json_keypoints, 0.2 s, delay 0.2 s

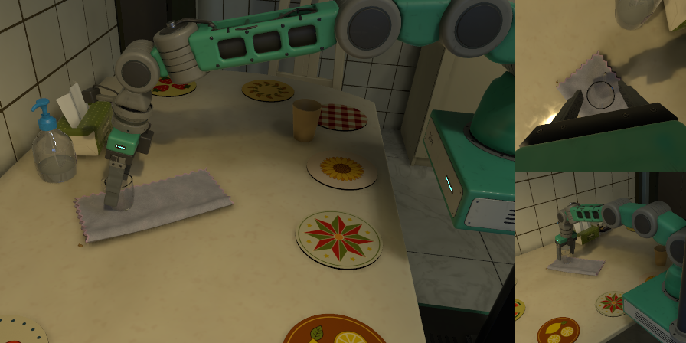R 793 88 817, 26 3 -96, 12 -99 0, 79. Camera 454 792 1357, 7 -83 -55, -99 -12 5
{"arm": {"points": [761.5, 84.8, 932.6, 787.1, 137.2, 816.7, 798.8, 39.4, 816.9]}}

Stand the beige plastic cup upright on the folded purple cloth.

{"arm": {"points": [734.5, 53.2, 1004.1, 760.1, 106.4, 888.0, 765.6, 5.0, 887.1]}}
